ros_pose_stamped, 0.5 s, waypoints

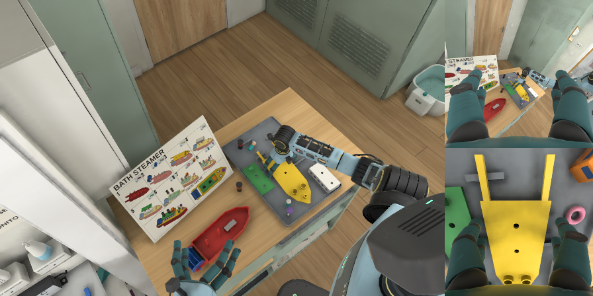R 405 -461 25, 1 -8 -100, -53 -85 6, 112, tips 18 -66 131, 19 66 131, -19 66 131, -19 -66 131. L 415 73 493, 25 -95 -18, -87 -30 38, 112, tips 19 66 131, 19 -66 131, -19 -66 131, -19 66 131. Base. Camera 254 215 1241, 28 -45 -85, -89 -45 -6
right_pose: {position: {x: 0.4048, y: -0.4615, z: 0.0255}, orientation: {x: 0.961, y: -0.273, z: 0.015, w: 0.035}}
right_gripper: {position: 0.1117}
right_thumb: {thumb_x: 0.0184, thumb_y: -0.0658, thumb_z: 0.1313}
right_index: {index_x: 0.0186, index_y: 0.0659, index_z: 0.1311}
right_middle: {middle_x: -0.0186, middle_y: 0.0660, middle_z: 0.1311}
right_ring: {ring_x: -0.0186, ring_y: -0.0659, ring_z: 0.1310}
left_pose: {position: {x: 0.4154, y: 0.0728, z: 0.4932}, orientation: {x: 0.689, y: -0.340, z: 0.420, w: 0.483}}
left_gripper: {position: 0.1117}
left_thumb: {thumb_x: 0.0186, thumb_y: 0.0661, thumb_z: 0.1310}
left_index: {index_x: 0.0186, index_y: -0.0662, index_z: 0.1310}
left_middle: {middle_x: -0.0186, middle_y: -0.0662, middle_z: 0.1310}
left_ring: {ring_x: -0.0186, ring_y: 0.0662, ring_z: 0.1310}
base: {forward: 0.0000, left: 0.0000, turn_left: 0.000}

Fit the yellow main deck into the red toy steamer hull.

right_pose: {position: {x: 0.4049, y: -0.4620, z: 0.0194}, orientation: {x: 0.961, y: -0.273, z: 0.015, w: 0.035}}
right_thumb: {thumb_x: 0.0184, thumb_y: -0.0658, thumb_z: 0.1314}
right_index: {index_x: 0.0186, index_y: 0.0658, index_z: 0.1312}
right_middle: {middle_x: -0.0186, middle_y: 0.0655, middle_z: 0.1310}
right_ring: {ring_x: -0.0186, ring_y: -0.0655, ring_z: 0.1312}
left_pose: {position: {x: 0.4155, y: 0.0727, z: 0.4932}, orientation: {x: 0.689, y: -0.340, z: 0.420, w: 0.483}}
base: {forward: -0.0001, left: 0.0002, turn_left: 0.000}
